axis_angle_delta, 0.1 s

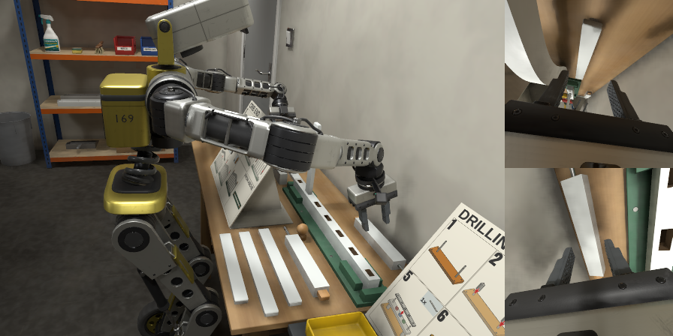R 560 -304 81, 31 0 -95, -95 -1 -31, 48. L 506 344 95, 0 -71 -71, 100 -1 0, 62. Base. Camera 43 -1019 588, 22 88 -41, 98 -21 5

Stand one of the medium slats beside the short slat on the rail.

right position: 0.4 0.1 -1.2
left position: 0.0 0.1 -1.7
base: 0.0 0.0 0.0
